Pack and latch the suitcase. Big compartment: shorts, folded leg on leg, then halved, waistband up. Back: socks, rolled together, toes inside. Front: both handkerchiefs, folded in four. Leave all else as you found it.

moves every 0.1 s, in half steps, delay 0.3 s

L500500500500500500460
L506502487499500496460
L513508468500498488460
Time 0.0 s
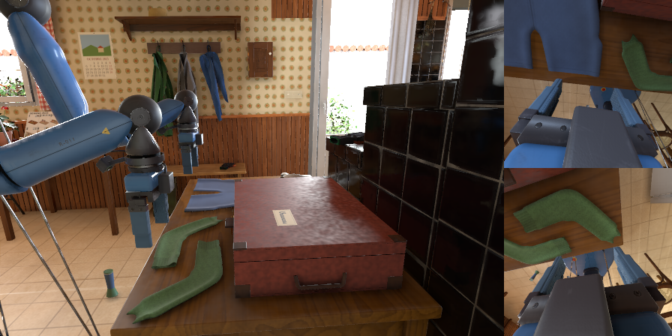C514 R447565380500600500500500400094e375525352 L445558489499600500497500400094e375525460

L522516448501498480500
L532522432500498474468
L537524423500498472500
L536522422499498470500
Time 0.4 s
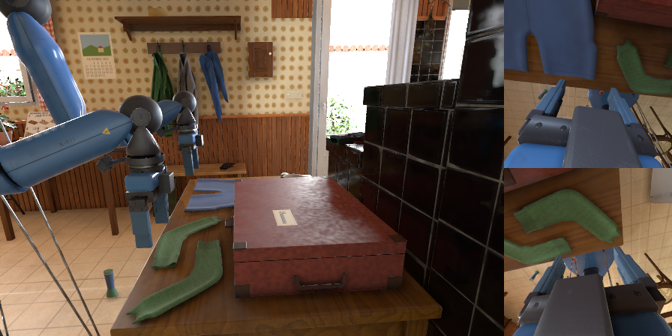C514 R448565380500600500500500400094e375525352 L447560485505600501498501400075e373526459

L536522422499498470500
L536522422499498470500
L536522422499498470500
L534522422499498470500
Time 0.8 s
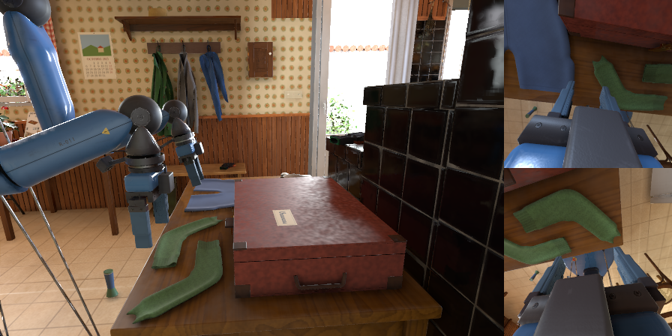C514 R447565380500600500500500400094e375525352 L455565468526596502500502400050e364527454

L536520422499498470500
L536520422499498470500
L534520422499498468500
L534520422499498468500
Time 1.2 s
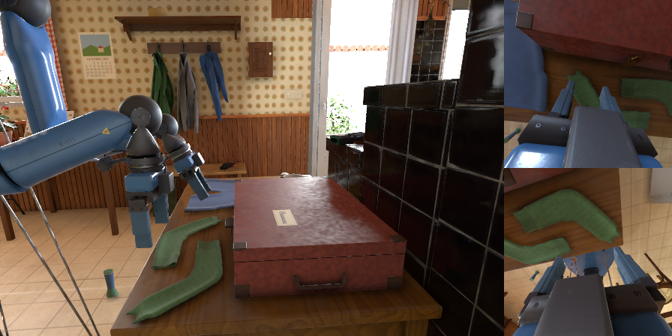C514 R447565380500600500500500400094e375525353 L463570451546588503502502400050e357528452

L528516433500498474500
L521512450499500482500
L512508470498500488500
hold
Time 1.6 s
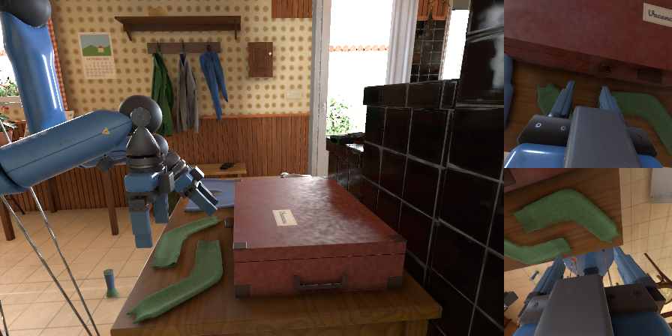C514 R447565380500600500500500400094e375525353 L471574434565576504505501400050e355528451

hold
L500498500
hold
L502500500500500500495
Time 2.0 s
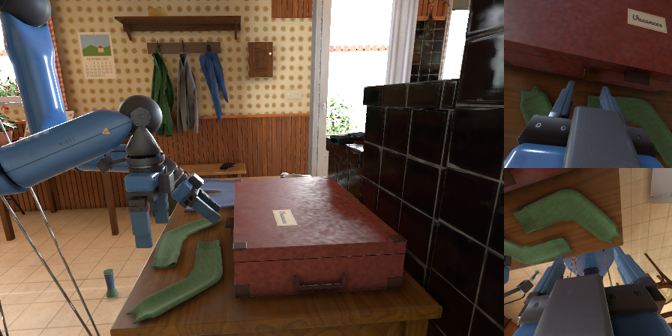C514 R448565380500600500500500400094e375525352 L473576429570571504505501400050e356528451

L504504499
L506508501
L506508501500500500505
L506510501
L506510499
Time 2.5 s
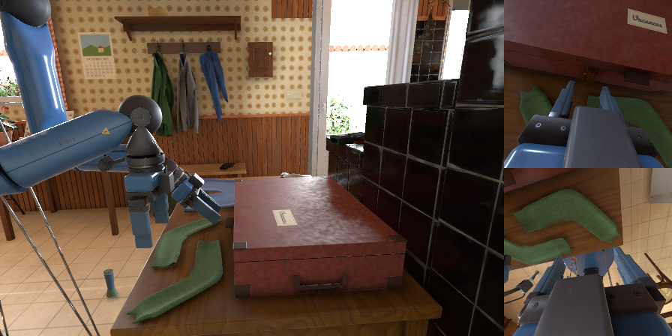C514 R447565380500600500500500400094e375525352 L474576429570571504505501400050e356528451

L506508499
L504508499
L506508499
L506508499
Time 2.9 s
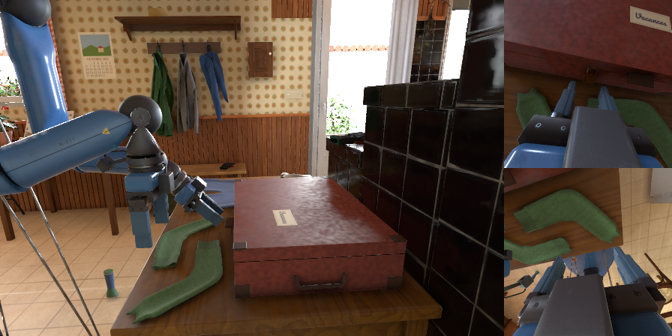C514 R447565380500600500500500400094e375525352 L475578429570571504505500400045e358528450

L506508499
L506508499
L506510499
L506510499
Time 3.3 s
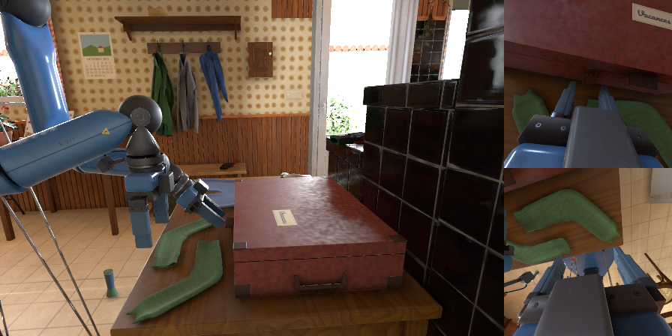C514 R447565380500600500500500400094e375525352 L476580429570571504505501400045e360528450

L506508499
L506508499
L506508499
L506508499
